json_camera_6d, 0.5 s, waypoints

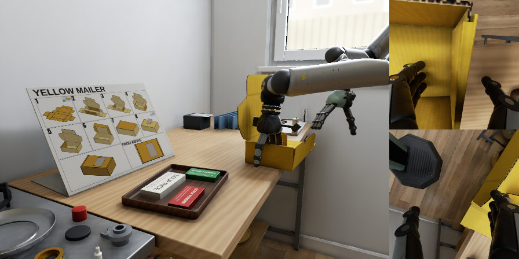R 546 -5 1062, -16 99 2, -99 -16 -5, 126, tips 0 -76 145, 23 74 147, 0 74 147, -23 74 147. L 229 95 890, -8 99 15, -58 8 -81, 106, tips 0 62 145, 23 -61 147, 0 -61 147, -23 -61 147. Base. Camera 1138, -1 -98 -20
{"right": {"position": [0.546, -0.005, 1.062], "rotation": [0.050, 0.031, -0.998, -0.986, -0.156, -0.054], "gripper": 0.126, "thumb": [0.000, -0.076, 0.145], "index": [0.023, 0.074, 0.147], "middle": [0.000, 0.074, 0.147], "ring": [-0.023, 0.074, 0.147]}, "left": {"position": [0.229, 0.095, 0.890], "rotation": [0.808, 0.154, -0.568, -0.583, 0.077, -0.809], "gripper": 0.106, "thumb": [0.000, 0.062, 0.145], "index": [0.023, -0.061, 0.147], "middle": [0.000, -0.061, 0.147], "ring": [-0.023, -0.061, 0.147]}, "base": [0.000, 0.000, 0.000]}

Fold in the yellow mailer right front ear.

{"right": {"position": [0.581, 0.030, 1.054], "rotation": [0.343, 0.258, -0.903, -0.935, 0.005, -0.354], "gripper": 0.126, "thumb": [0.000, -0.076, 0.145], "index": [0.023, 0.074, 0.147], "middle": [0.000, 0.074, 0.147], "ring": [-0.023, 0.074, 0.147]}, "left": {"position": [0.230, 0.106, 0.892], "rotation": [0.816, 0.170, -0.552, -0.564, 0.028, -0.825], "gripper": 0.106, "thumb": [0.000, 0.062, 0.145], "index": [0.023, -0.062, 0.148], "middle": [0.000, -0.061, 0.147], "ring": [-0.023, -0.061, 0.146]}, "base": [0.000, 0.000, 0.000]}
